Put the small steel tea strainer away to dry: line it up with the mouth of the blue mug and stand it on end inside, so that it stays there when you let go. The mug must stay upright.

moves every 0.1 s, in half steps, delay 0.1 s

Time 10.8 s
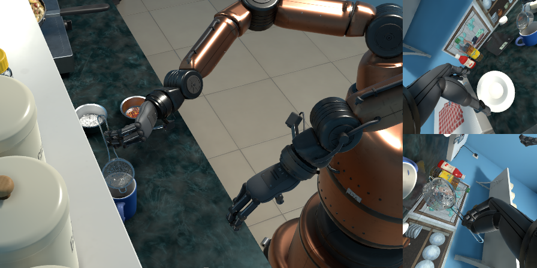C547 R469716448408529475517473405000t513536603i517547605m504545604r490543602e553690540 L541696389501600500591499541080t513510603i518411604m503411605r489410602e635624413

R502506511502500500500
R503516517504500503500
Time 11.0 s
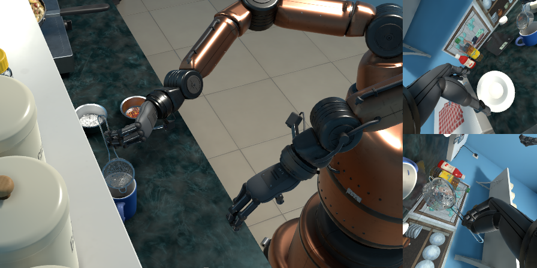C547 R469717448408529475517473405000t513536603i517547605m504545604r490543602e553690541 L540696389501600500591499541080t513510603i518411604m503411605r489410602e635624413

R504528515505500505500
R505538509505500507500
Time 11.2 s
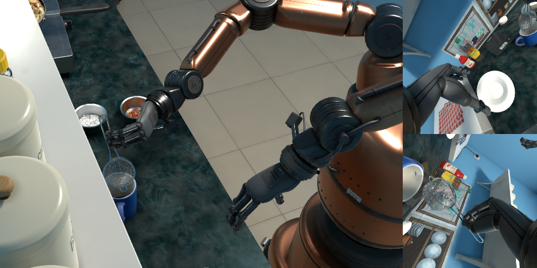C547 R469720450407528476517475405000t513536603i517547605m504545604r490543602e554691542 L541696389501600500591499541080t513510603i518411604m503411605r489410602e635624413

R506544503505500507500
R504544499505500505500
